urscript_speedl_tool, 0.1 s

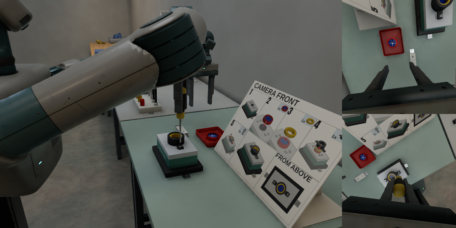R 29 288 773, 0 100 0, -39 -1 -92, 29. L 124 374 1062, 0 100 0, -96 0 -30, 75. Base. Camera 511, 0 37 93, 100 1 0

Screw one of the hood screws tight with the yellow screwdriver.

speedl(in_tool([0.000, 0.000, 0.000, -0.03, 0.00, 2.07]), a=5) # right
rq_move(216) # right
speedl(in_tool([0.000, 0.000, 0.000, 0.00, 0.00, 0.00]), a=5) # left
rq_move(106) # left
set_base([0.000, 0.000, 0.00])
